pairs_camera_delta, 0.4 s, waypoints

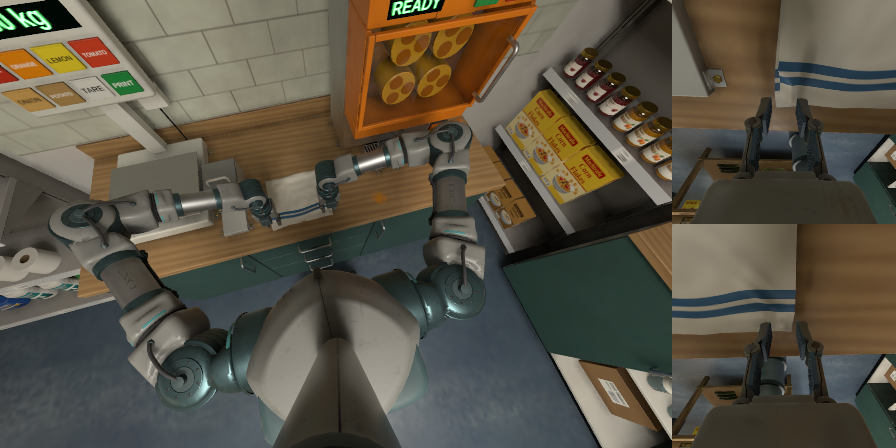R -27 -63 848, -1 36 93, 96 -24 10, 32. L -233 -5 827, 0 36 93, 96 -26 10, 32. Base. Head -16 69. Camera 807, 0 -36 -93

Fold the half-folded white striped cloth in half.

R: position x=-15 y=-45 z=-61 rotation rx=-0.1 ry=+0.6 rz=+1.3 | L: position x=-2 y=-53 z=-58 rotation rx=-0.2 ry=-0.7 rz=-1.8 | base forward=+0 left=+0 turn_left=+0.0
